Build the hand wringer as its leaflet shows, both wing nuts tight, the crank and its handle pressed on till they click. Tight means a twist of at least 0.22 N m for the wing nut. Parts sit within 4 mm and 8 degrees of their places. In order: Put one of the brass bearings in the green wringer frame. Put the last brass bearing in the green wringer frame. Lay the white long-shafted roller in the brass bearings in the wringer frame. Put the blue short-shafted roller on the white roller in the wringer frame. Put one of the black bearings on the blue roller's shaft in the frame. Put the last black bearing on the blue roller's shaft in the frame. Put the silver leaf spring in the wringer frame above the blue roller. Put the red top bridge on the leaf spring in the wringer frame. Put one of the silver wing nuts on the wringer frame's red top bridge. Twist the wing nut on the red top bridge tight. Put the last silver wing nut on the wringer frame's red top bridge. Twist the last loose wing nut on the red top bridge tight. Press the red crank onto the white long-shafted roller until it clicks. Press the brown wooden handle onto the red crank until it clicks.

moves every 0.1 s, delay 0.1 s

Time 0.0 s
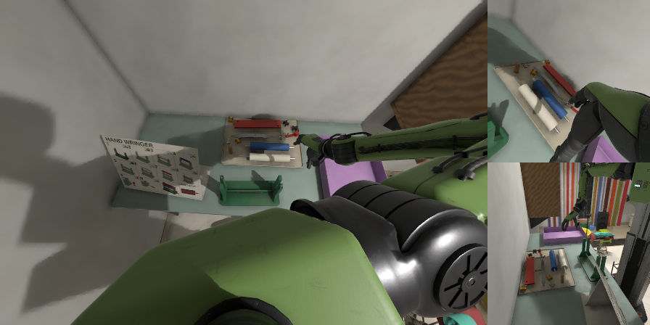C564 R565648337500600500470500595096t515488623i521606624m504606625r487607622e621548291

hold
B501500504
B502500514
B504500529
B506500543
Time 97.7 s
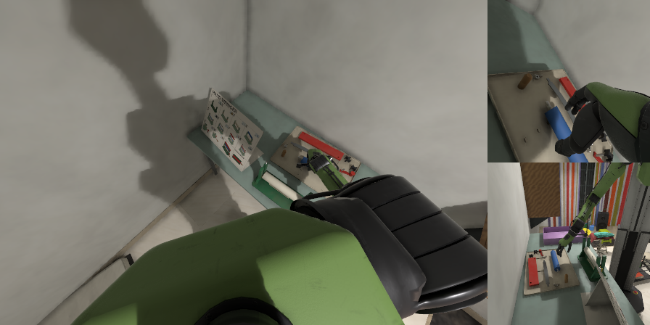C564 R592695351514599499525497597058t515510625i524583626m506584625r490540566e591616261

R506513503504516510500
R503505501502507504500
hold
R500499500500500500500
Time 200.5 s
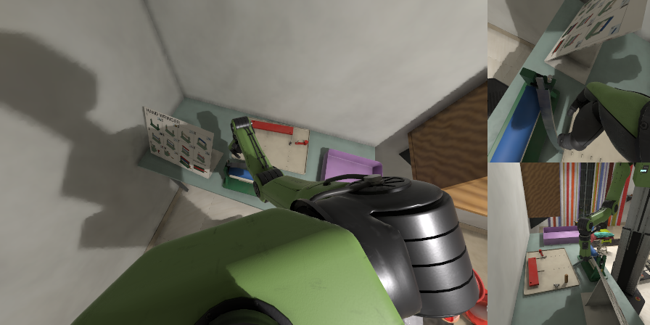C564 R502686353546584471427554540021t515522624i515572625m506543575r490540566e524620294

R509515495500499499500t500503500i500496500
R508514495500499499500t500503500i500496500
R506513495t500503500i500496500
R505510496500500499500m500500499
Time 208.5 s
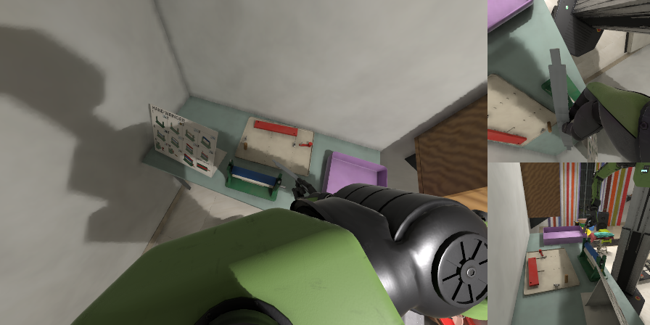C564 R561660311476529593456582463000t515540623i516553625m506545562r490543556e620577237

B500500559
B500500566
B500500571
B500500574
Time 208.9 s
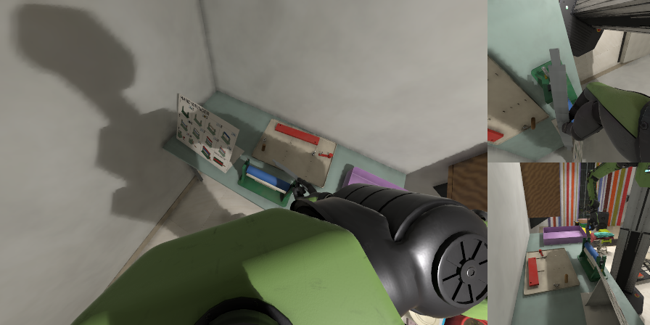C564 R561660312476529593456582463000t515540623i516553625m506545562r490543556e620576235

B500500573
B500500571
B500500567
B500500560
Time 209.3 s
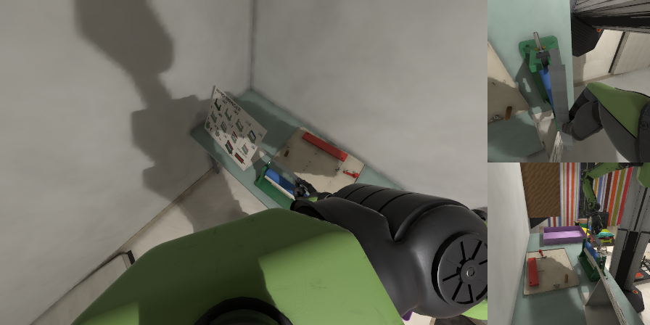C564 R561660311476529593456582463000t515540623i516553625m506545562r490543556e621576235

B500500550
B500500540
B500500528
B500500515
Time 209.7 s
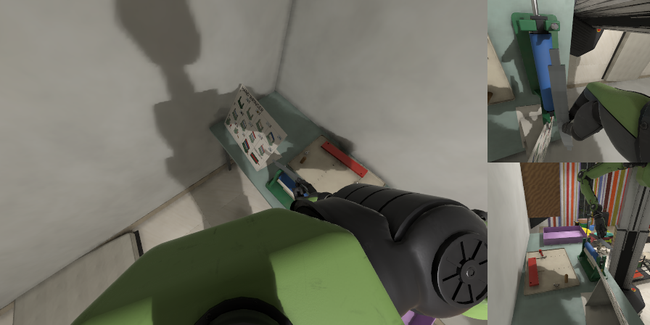C564 R561660311476529593456582463000t515540623i516553625m506545562r490543556e621576237

R500500499
hold
hold
hold
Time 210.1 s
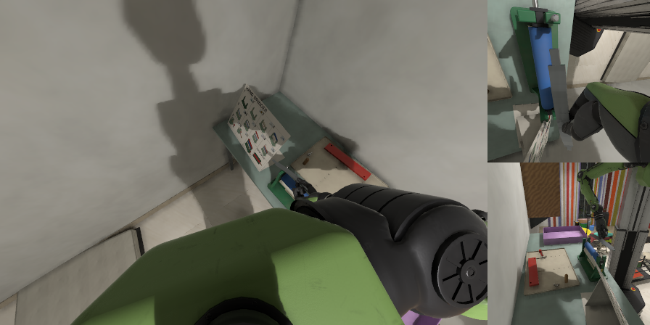C564 R561660311476529593456582463000t515540623i516553625m506545562r490543556e620576239

Rt506521491
hold
hold
R509507495499500496500
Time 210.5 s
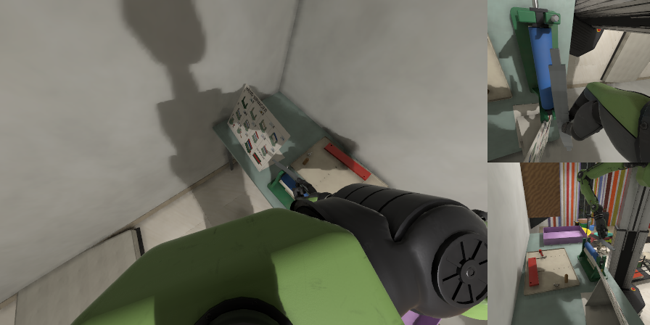C564 R561660311476529593456582463000t515540623i516553625m506545562r490543556e620576238

R518514491498499493500
R520517490499501493500
R518517491500503493500
R513514493500504495500
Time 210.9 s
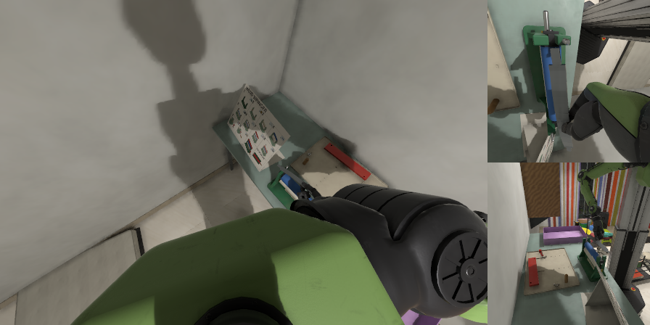C564 R568666308479532592463585462000t515540624i516553625m506545562r490543556e620576236

R507511496501505498500
R503510498501506499500
R500508498501505500500
R499504499501503500500
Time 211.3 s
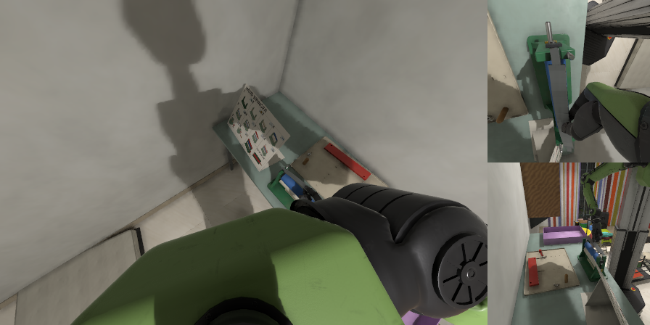C564 R571671306488532594463586466000t515540624i516553625m506545562r490543556e615582229

R499501500
hold
hold
hold
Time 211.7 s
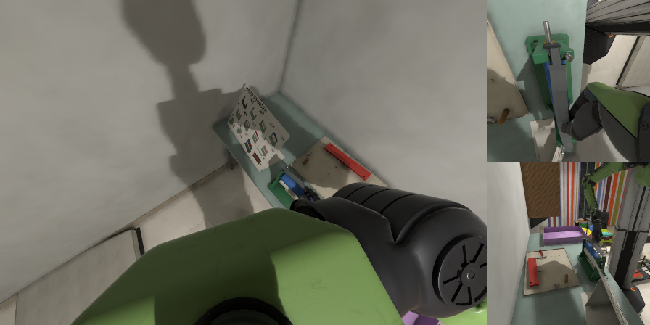C564 R571672306489531594463587467000t516540624i516553625m506545562r490543556e613584227

hold
R500502499501500497500
R500504500501500495500
R499504500501500496500
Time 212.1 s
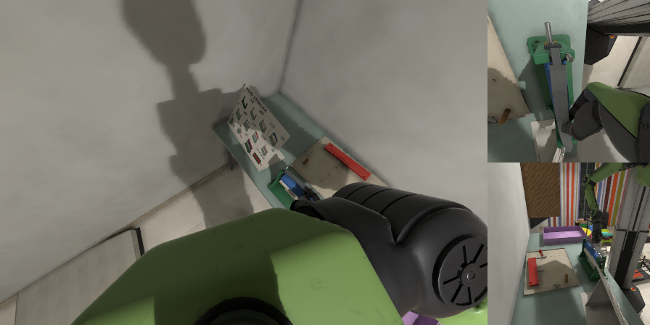C564 R571673306490531594465588467000t516540624i516553625m506545562r490543556e613584226

R499504500501500498500
R499504500501500499500
R500503500501500499500
R500503499501500499500
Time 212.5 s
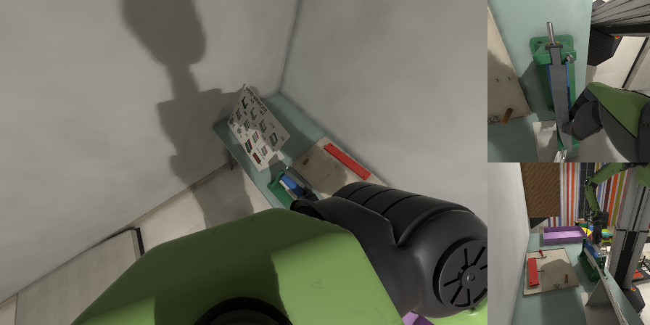C564 R571674306491530595468589469000t516540624i516553625m506545562r490543556e610588224

R499503500501500499500
R499504500501500499500t504521491
R499504500501500498500
R499504500
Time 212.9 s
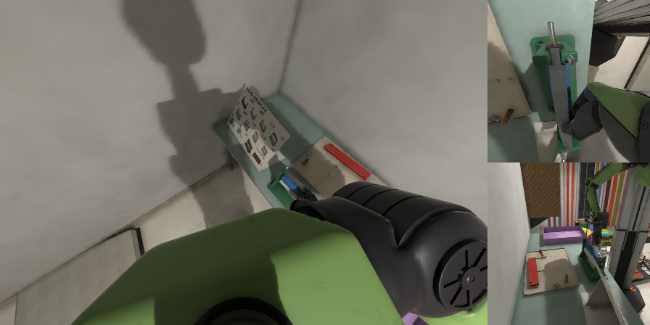C564 R571676306491529595470591470000t515540623i516553625m506545562r490543556e607590222

R500504500501500499500
R500504499501500499500
R499504499501500499500
R499504500
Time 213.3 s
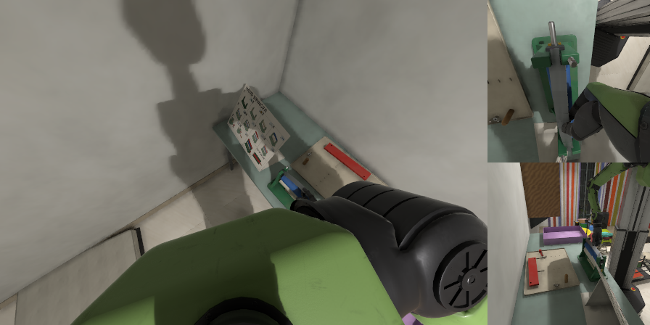C564 R571678306492528596471591471000t515540623i516553625m506545562r490543556e605592221

hold
R500501500
hold
hold
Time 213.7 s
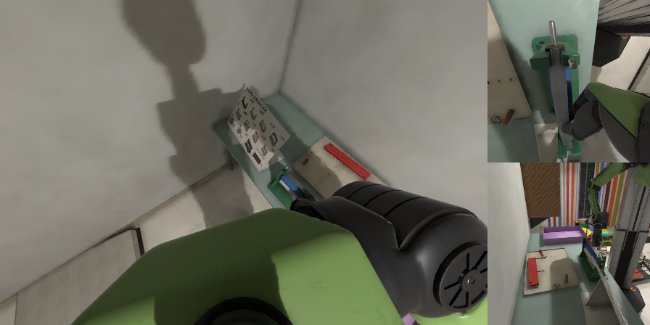C564 R571679306492527596471592472000t515540623i516553625m506545562r490543556e604593220

hold
hold
R499500500
R498500500500500499500
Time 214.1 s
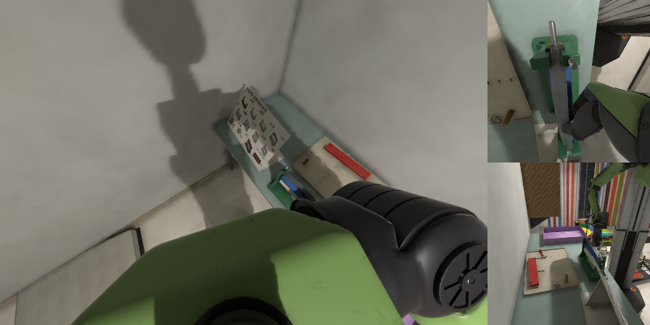C564 R571679306492527596471592472000t515540623i516553625m506545562r490543556e604593220

R498500501
hold
hold
hold
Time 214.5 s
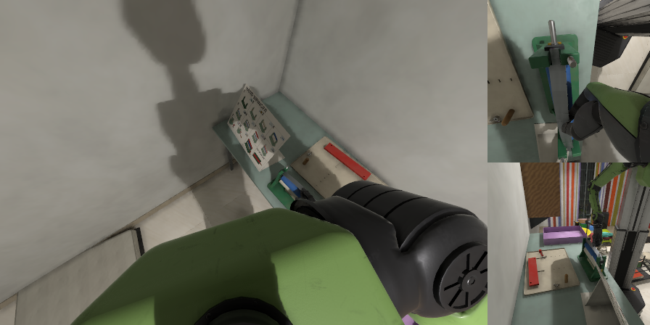C564 R571679307492527596472592472000t515540623i516553625m506545562r490543556e603594220

Rt502511496i502488495
Rt501500500i500499500
Rt500498500i500501500
Rt500497500i500502500
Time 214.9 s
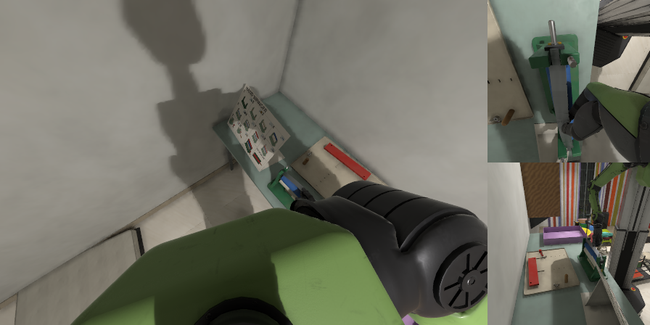C564 R571679307492527596472592472000t515539624i516555626m506545562r490543556e603594220

Rt500497500i500503499
hold
hold
hold
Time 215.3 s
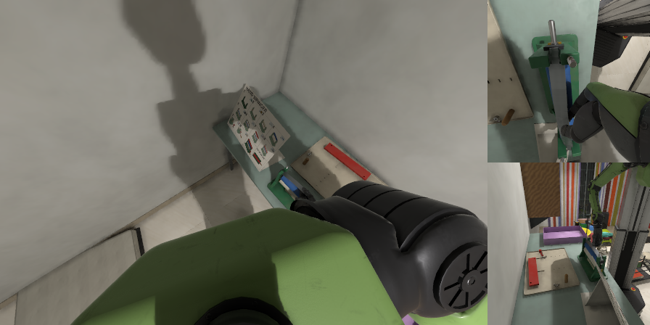C564 R571679307492527596472592472001t515536624i516559625m506545562r490543556e603594220

hold
R499500499
hold
R498500499i499498500
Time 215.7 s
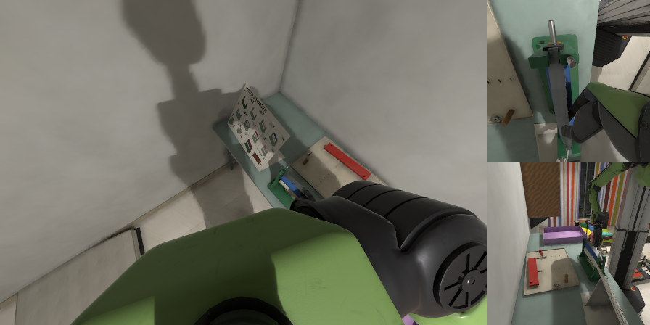C564 R571679306492527596472592472001t515536624i516559625m506545562r490543556e603594220

R497500498
R496501497i500497499
R495501496
R493501495i500497499
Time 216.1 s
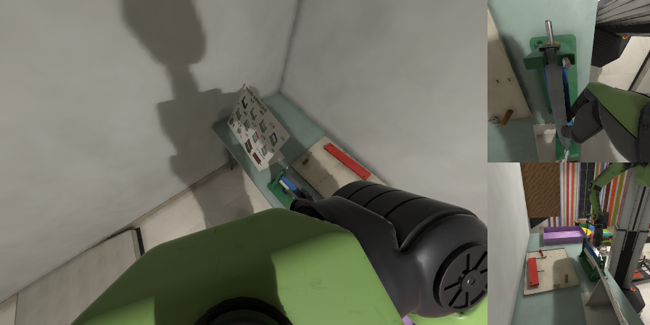C564 R569680305492527596472592472001t515536624i516558625m506545562r490543556e602594219

R492500493
R491500492t500499500i500501500m500498503r500498504
R490497491t500498500i500503500m500499507r500499505
R488493491500499501500i500503501m500499505r500499505
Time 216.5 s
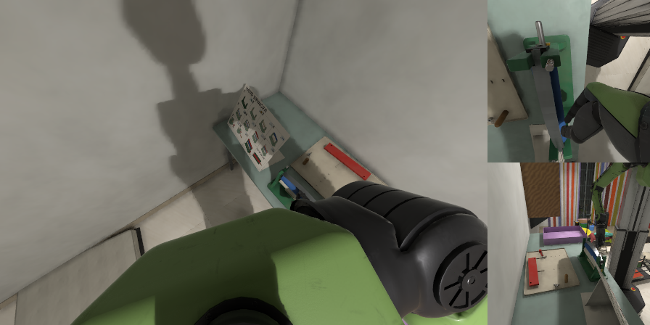C564 R566680302492527596472592472000t515535624i516557625m506543564r490542558e598595215

R491492493m500500508r500499505
R496496496r500499505
hold
Rt500499501m500501502
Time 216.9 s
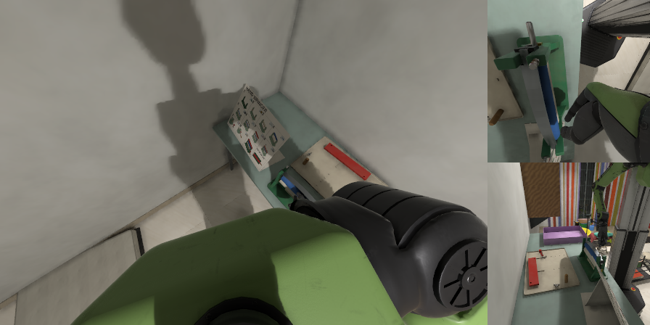C564 R563677300491527596472592472003t515534624i516560626m507543573r490541565e597594212

hold
R500495500499500500500
R499488499498499501500r500499500
R499483499498499501500
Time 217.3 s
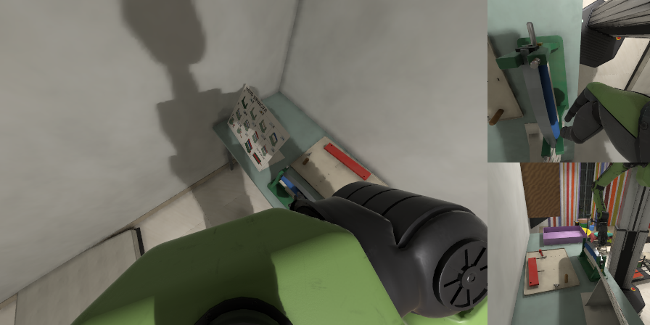C564 R563676300491528596471591471004t515533625i516560626m507544574r490541566e598594212

R499482499497498501500
R499479500495499500500
R498476500493500499500
R497473500492500498500
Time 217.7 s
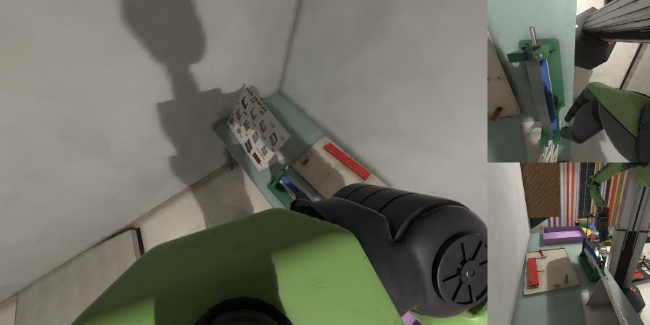C564 R562667299489534593471589464004t515533625i516560626m507544574r490540566e606586216

R497473500492501497500
R498480500494501497500
R499491500
hold
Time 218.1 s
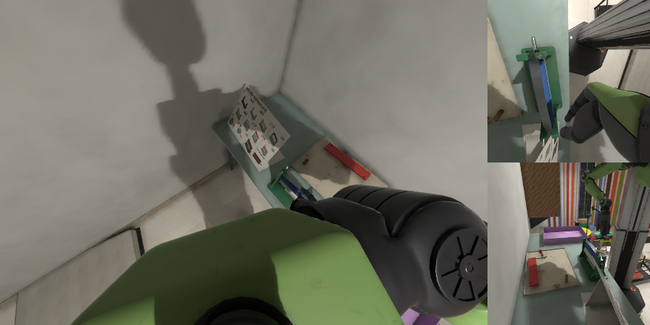C564 R561658299491544590474586456004t515533625i516560626m507544574r490540566e616578227

hold
Ri499501500
Rt500496501i499507502m499500505
R500500501t500482502i499521502m499501519
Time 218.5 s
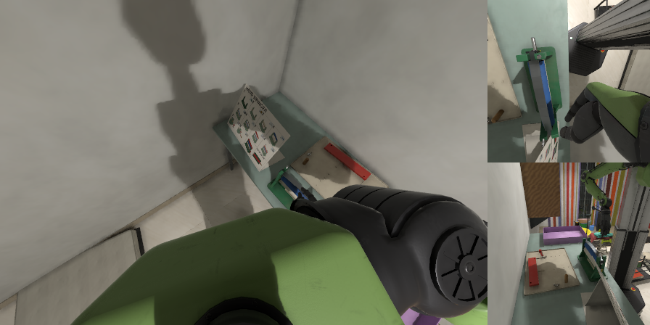C564 R561658299491544590474586456005t515533625i516561626m507544574r490540566e616578227

Rt500467501i502531501m497528544
Rt500463498i506532498m498552544
Rt500472496i506525496m501552526
Ri506514497m503535506
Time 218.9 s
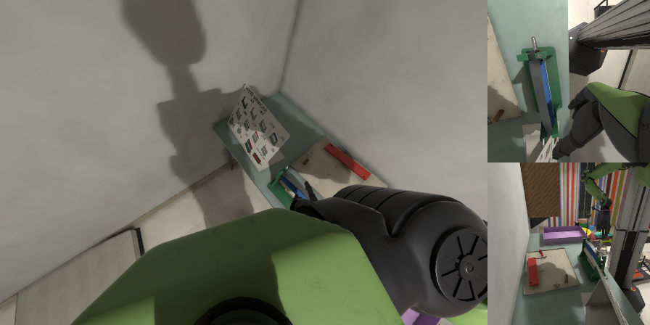C564 R561658299491544590474586456077t515497625i519597627m504581624r490540566e616578227

Rm502517499
hold
Rm500503500
B504500493
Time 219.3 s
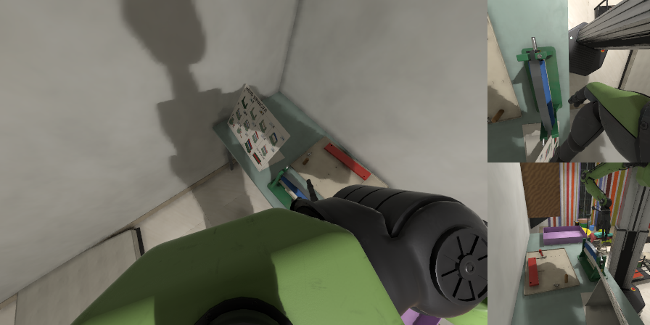C564 R561658299491544590474586456096t515488623i523605625m506606625r490540566e616578227

B510500482
B517500468
B523499456
B529499445
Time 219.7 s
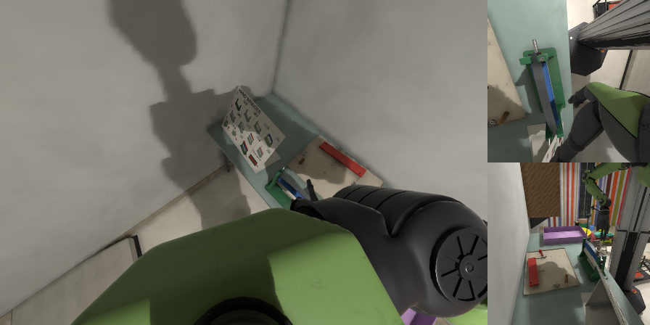C564 R561658299491543590474586456096t515487623i523605625m506607625r490540566e617578229

B533498438
B537498431
R500500500500501500500 B539497428
B540497426
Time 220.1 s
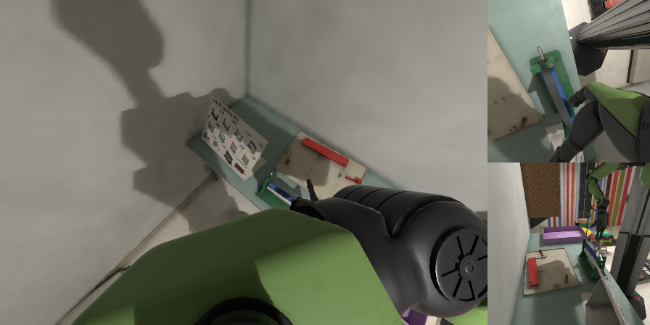C564 R561658299491544590474586456096t515487623i523605625m506607625r490540566e617578229

B540497427
B538497430
B536498435
B532498443
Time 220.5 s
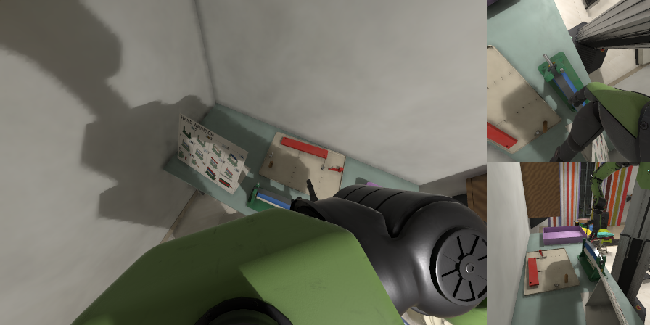C564 R561658299492544590474586456096t515487623i523605625m506607625r490540566e617578227

B526498451
B520499462
B514499476
B507499487
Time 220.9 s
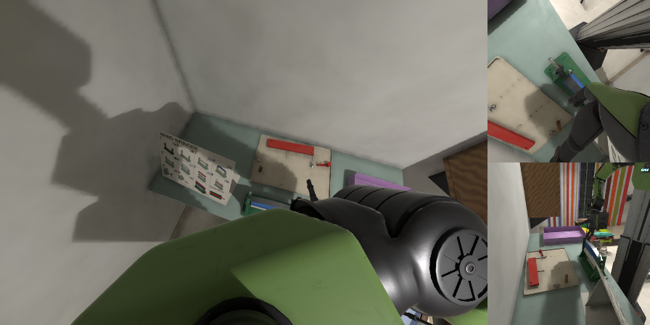C564 R561658299492544590474586456096t515487623i523605625m506607625r490540566e616578227

hold
hold
hold
R500500500500499500500
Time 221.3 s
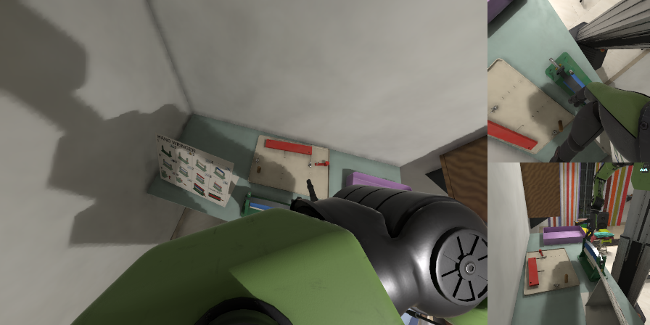C564 R561658299492544590474586456096t515487623i523605625m506607625r490540566e616578227

hold
hold
hold
R500500501500502501500t500501501i500498501m500499500 B500500500
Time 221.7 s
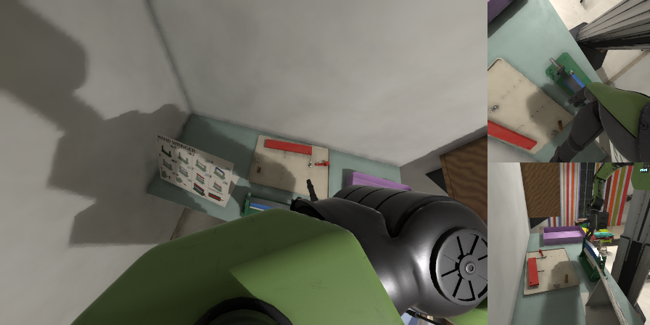C564 R561658299491544590474586456096t515487623i523605625m506607625r490540566e616578227

R499502510502511504500t500509502i500490501m500491500
R499504520503520508500t500512502i500488501m500488500
R499504525503523510500t500513501i500491500m500488500
R500504526502523511500i500498499m500495500
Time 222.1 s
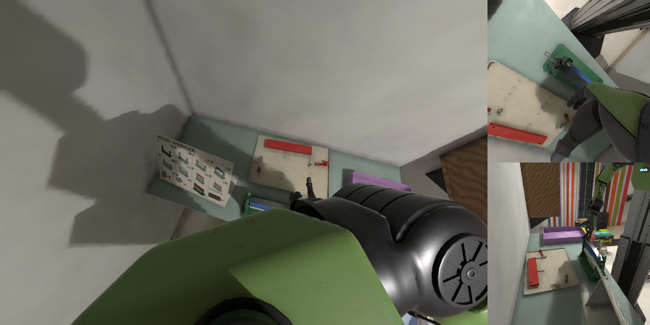C564 R562659305506541591459584465084t515496625i523593626m506596625r490540566e612584225

R501505528502524512500t500500501i500502500m501500500
R502505529502524513500t500499500i500498500m500498500r500500499
R502505529502523513500t500493498i500498500r500500501
R502505529502522513500t500498499r500500501
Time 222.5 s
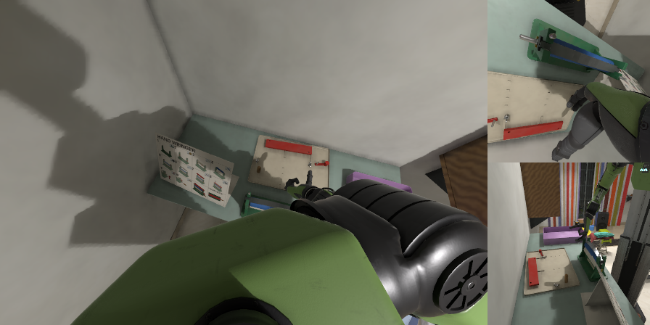C564 R563661317531542585435575487077t515500626i523592626m506593625r490540565e605595227

R502505530502522513500t500499499
R502505530502522514500t500502499
R502504530502522514500t500502500
R503504531502522514500t500503500
